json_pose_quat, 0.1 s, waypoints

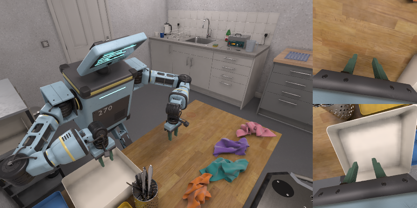R 315 -204 942, 0 0 -100, -1 -100 0, 42. L 422 199 896, 0 0 -100, 0 -100 0, 45. Base. Camera 921 -416 1651, -60 59 -54, 72 70 -4
{"right": {"position": [0.315, -0.204, 0.942], "rotation": [0.001, -1.000, 0.004, 0.000], "gripper": 0.042}, "left": {"position": [0.422, 0.199, 0.896], "rotation": [0.000, -1.000, 0.002, -0.002], "gripper": 0.045}, "base": [0.000, 0.000, 0.000]}

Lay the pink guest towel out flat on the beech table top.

{"right": {"position": [0.315, -0.204, 0.943]}, "left": {"rotation": [0.001, -1.000, -0.001, -0.001]}, "base": [0.000, 0.018, 0.000]}
